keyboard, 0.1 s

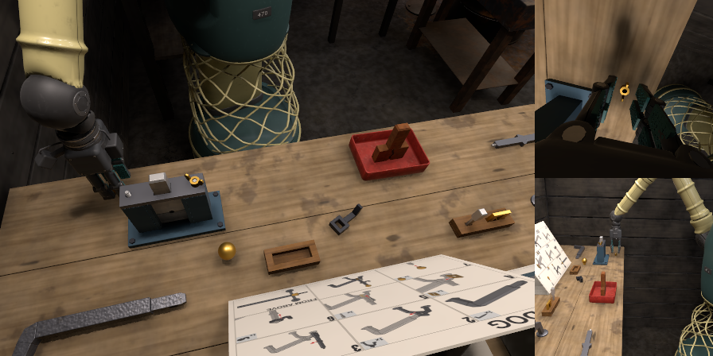R -305 586 366, 0 100 0, -19 0 98, 34. Base. Camera 629, 1 84 54, 100 -1 0

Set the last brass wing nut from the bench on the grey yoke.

> f6
